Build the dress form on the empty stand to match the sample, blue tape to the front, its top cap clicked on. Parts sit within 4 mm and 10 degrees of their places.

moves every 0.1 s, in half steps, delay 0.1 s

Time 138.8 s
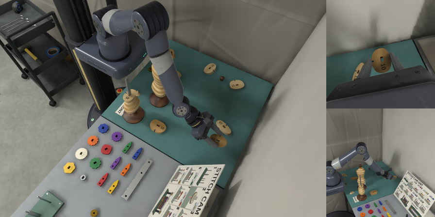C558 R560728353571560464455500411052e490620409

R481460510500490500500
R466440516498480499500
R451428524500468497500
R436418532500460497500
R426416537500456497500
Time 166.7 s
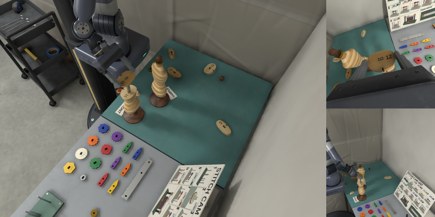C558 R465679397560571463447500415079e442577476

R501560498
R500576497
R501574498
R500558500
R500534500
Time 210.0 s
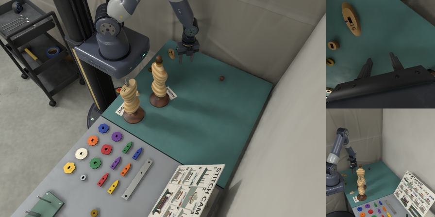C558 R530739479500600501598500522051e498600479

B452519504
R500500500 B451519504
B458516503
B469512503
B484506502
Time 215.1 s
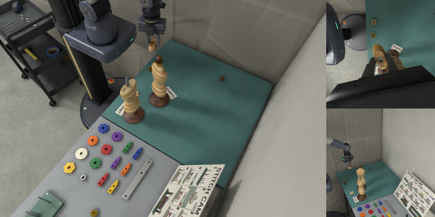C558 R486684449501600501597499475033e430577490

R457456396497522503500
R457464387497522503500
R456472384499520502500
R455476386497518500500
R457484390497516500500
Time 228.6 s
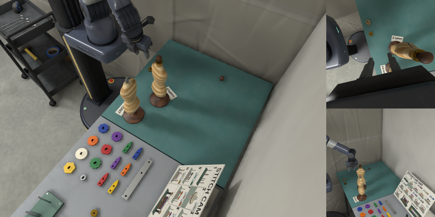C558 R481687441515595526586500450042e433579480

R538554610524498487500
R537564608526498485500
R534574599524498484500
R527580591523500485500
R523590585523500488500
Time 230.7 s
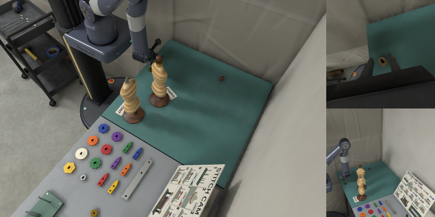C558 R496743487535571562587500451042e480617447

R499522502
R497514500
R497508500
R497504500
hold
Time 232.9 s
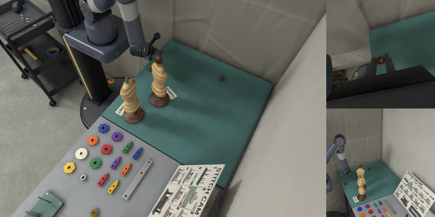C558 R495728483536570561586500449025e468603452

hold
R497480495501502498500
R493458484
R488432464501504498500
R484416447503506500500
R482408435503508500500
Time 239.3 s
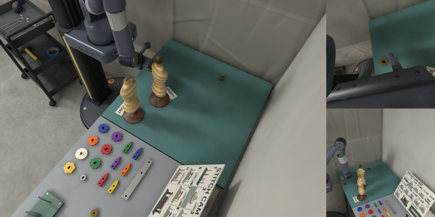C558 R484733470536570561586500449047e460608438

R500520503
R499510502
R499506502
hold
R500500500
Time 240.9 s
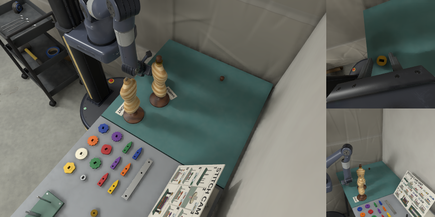C558 R485747472536570561586500449047e466621431

R500500500
R500500500500500500476
hold
hold
hold
hold
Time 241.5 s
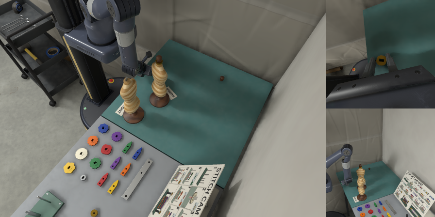C558 R485747472536570561586500449029e466621431

hold
R499496502500500500492
R498480499
R498460496500502500500
R498438490500506500500
R499424486500508500500
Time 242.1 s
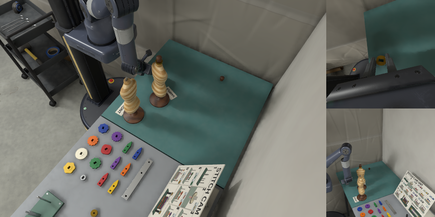C558 R485741471537571560585500447029e462613435

R497432485501508498500
R497450485501508498500
R496474489
hold
hold
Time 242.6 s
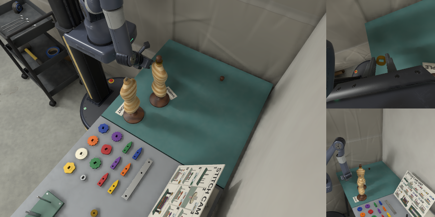C558 R484728468541570558582500442029e455603441

hold
R499480492500504500500
R497456479500510500500
R492432457500520500500
R490416434500530500500
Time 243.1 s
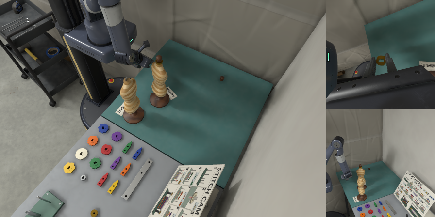C558 R484722464544570556579500438029e448596446

R485410419500538500500
R481412414501542498500
R480414409501544498500
R479414407500544500500
R478416405500544500500
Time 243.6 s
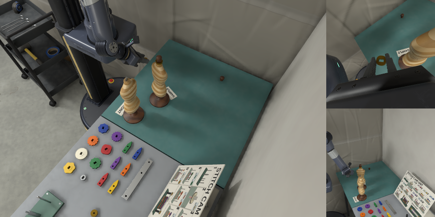C558 R479698441562570536550500413029e430583463

R476416401500546500500
R472422397500548500500
R470428396500548500500
R470438396500546500500
R469446400499544502500
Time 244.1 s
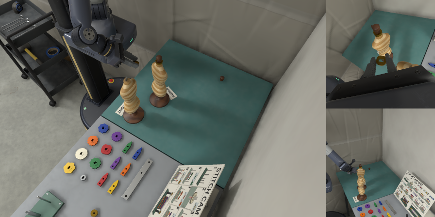C558 R472677414571570507509501400029e424579473

R473468420497536500500
R480490444497526500500
R489506467500516500500
R494514485
R498514496500502500500
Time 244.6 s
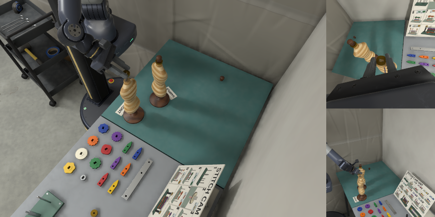C558 R466672397570570489483500401029e423580471

R497508500
R499504502
hold
hold
hold
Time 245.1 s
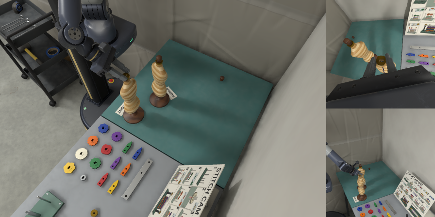C558 R466674397570571488483500401029e423580470

R500504503
R500510503
R502516501
R502520501
R500518500
R499512502500500500514
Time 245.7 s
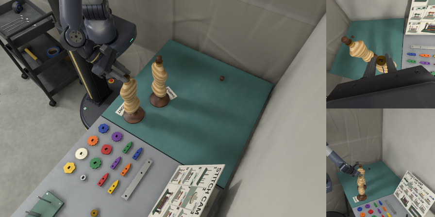C558 R466678397570571488483500401029e423581468

hold
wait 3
R500500500
hold
hold
hold
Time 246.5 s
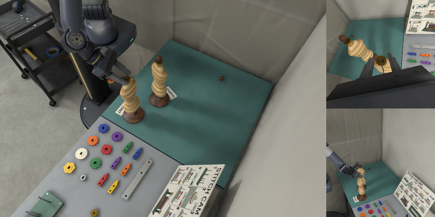C558 R466679397570570488483500401043e423581467

R495480509499498502500
R497462519500496503500
R529452537500494506500
R565452553501490508500
R593460558501486511500
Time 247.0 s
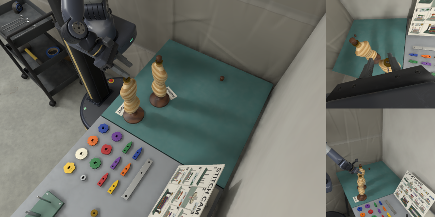C558 R472670405567573492488500401043e424578478

R605470555502482513500
R611480552501478517500
R612492547500474521500
R608520539499470526500
R606548529497466529500
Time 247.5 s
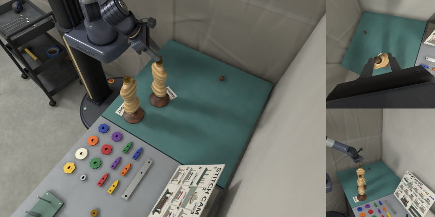C558 R502667418553585505510500400043e432579479

R598570523495470527500
R591580519496476523500
R590586521496480520500
R590588524494482519500
R590586529493484518500
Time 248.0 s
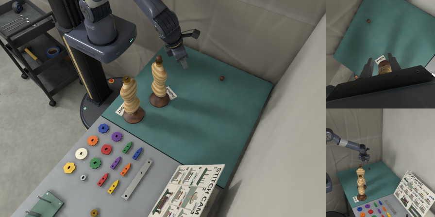C558 R528688424530595511532501405043e456589466

R587580534493486515500
R586576538494488513500
R586574544494488513500
R588572548492490512500
R588570551494490510500
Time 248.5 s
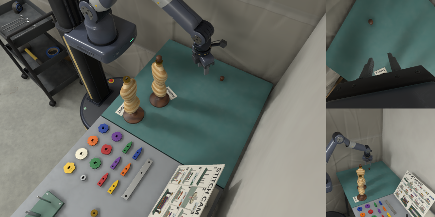C558 R552709435515599507543500410043e480605464

R587570552494490510500
R582570548492492512500
R581572550492494512500
R574568549494494510500
R554554538494496508500
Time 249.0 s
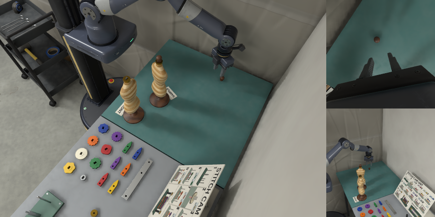C558 R576731450502600502550500414043e501631471

R535542524496496505500
R518528510499498502500
R509520505
R503510503500500500500
R499504502
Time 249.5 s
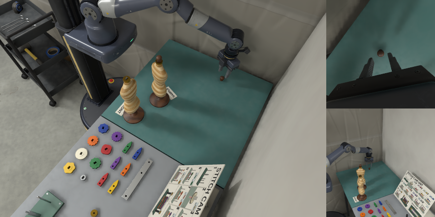C558 R581737453500600500551500414043e506642473

R497500500
hold
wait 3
R496498499
hold
hold
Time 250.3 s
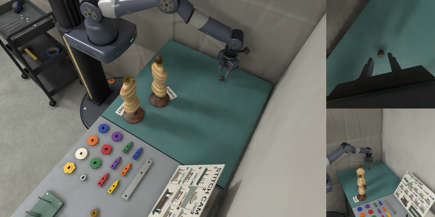C558 R580737453500600500551500414043e506642473

hold
R498514499
R498530499
R498534499
R499528502
R499520502
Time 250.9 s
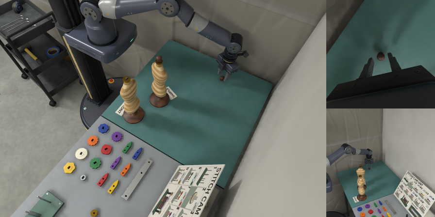C558 R580744453500600500551500414043e508647473

R497512500
R496508499
R496504499
R498502499
hold
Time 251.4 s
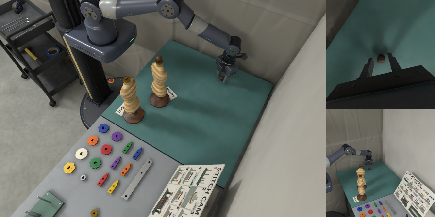C558 R580747453500600500551500414043e508649472

R497498500500500500469
R497496500
hold
hold
hold
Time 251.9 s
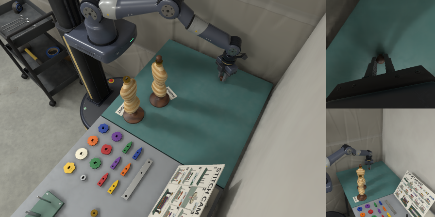C558 R580747453500600500551500414022e508649473

hold
R497488500
R496470499
R491446495500502500500
R484426491500506500500
R481424489500506500500
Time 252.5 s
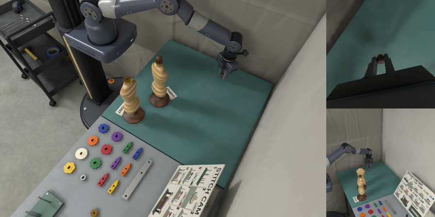C558 R578734452500600500549500413022e506640472

R481440489500506500500
R485464493
hold
hold
hold
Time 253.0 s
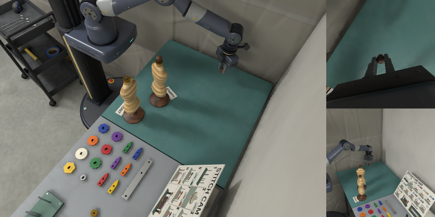C558 R576728450500600500547500412022e503633472

hold
R491478498500504500500
R481454492500508500500
R460428479500514500500
R441412468500520500500
R429402461500524500500
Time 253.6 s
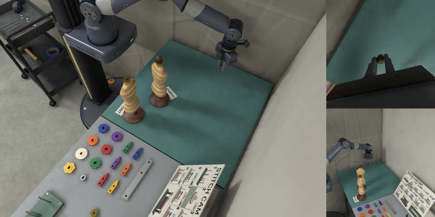C558 R569714446500600500538500407022e495620471

R424404459502526501500
R420408456500528503500
R418414457500528503500
R414418459499528502500
R409418459500528500500
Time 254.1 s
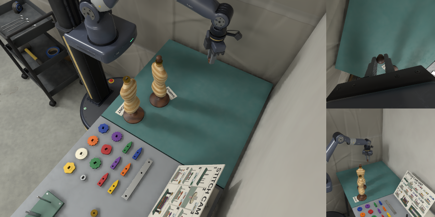C558 R548690435500600500513500401022e477600469

R404420458500528500500
R401424459502528501500
R394430455502530501500
R388440455499530502500
R386456456499530502500
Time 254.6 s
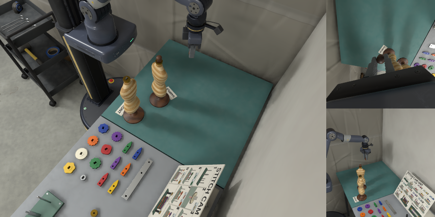C558 R524672424500600500488501401022e455587471

R386470456500528503500
R383480456500528503500
R377488454500528503500
R380494453500524500500
R383498453500522500500
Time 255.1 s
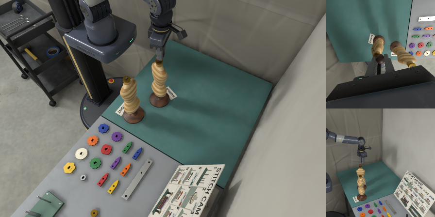C558 R492666412499600501463500407022e439581474

R387504451499520502500
R398510453499516502500
R422514463500512500500
R447518473500510500500
R467520483
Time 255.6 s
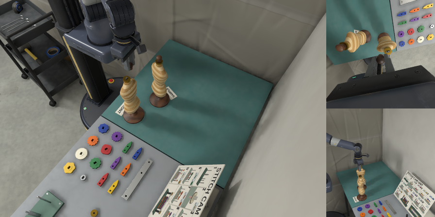C558 R465669400500600501448501415022e432580472

R482518490497502500500
R493514496
R498508499500500500500
hold
R500500500
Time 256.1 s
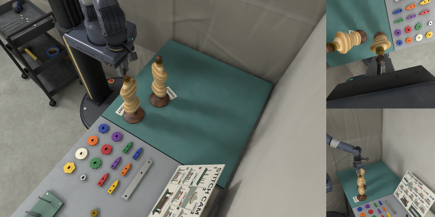C558 R463672399500600500447500415022e432581471

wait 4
R502500501
hold
hold
hold
R507508495
R512514492
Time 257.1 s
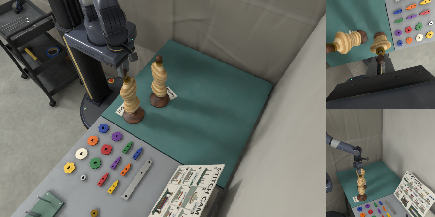C558 R463672399500600500447500415022e433581470

R508514494
R503510497
R499510502
R499510502
R500510500
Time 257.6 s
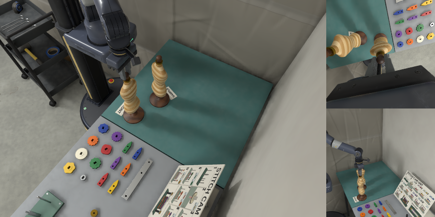C558 R465676398500600500447500415022e434582468

R500510500
R500514500
R500516500
hold
hold
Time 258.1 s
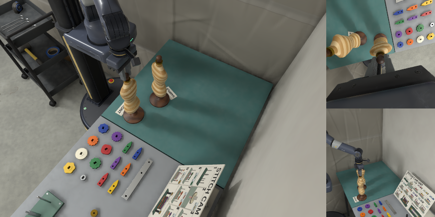C558 R465676398500600500447500415022e434582468

R500512500
R500510500
R500508500
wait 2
R500508500500500500509
hold
R500506500
R499502502500500500509
R499498502
R499494502
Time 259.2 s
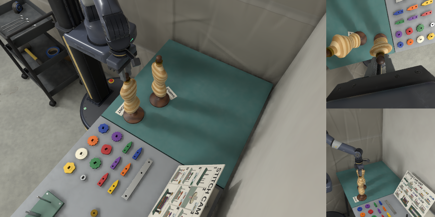C558 R465677398500600500447500415023e434582468

R500490500
R500488500
R500488500
hold
R499494502
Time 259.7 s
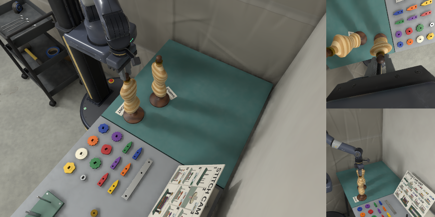C558 R465675398500600500447500415024e434582468

hold
hold
hold
R499498502500500500515
R499498502500500500513
hold
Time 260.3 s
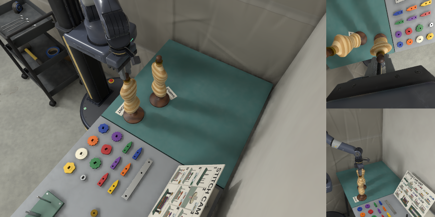C558 R465675398500600500447500415030e434581469

hold
R499488502500500500534
R500468503
R499442502
R500418497
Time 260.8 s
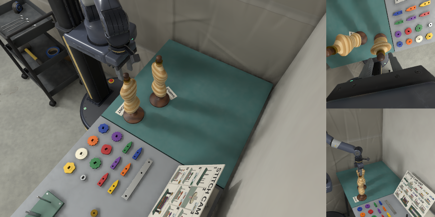C558 R465670398500600500447500415055e433581471

R497416497
R496430499
R497450500
R500468500
R500482500
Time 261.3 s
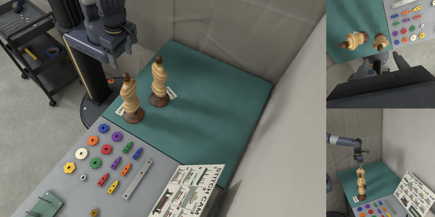C558 R464652398500600500447500415070e431579474

R502490501
R502494501
R500496500
hold
hold
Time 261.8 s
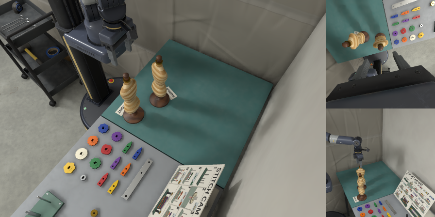C558 R464649398500600500447500415070e431579475

hold
hold
hold
hold
hold
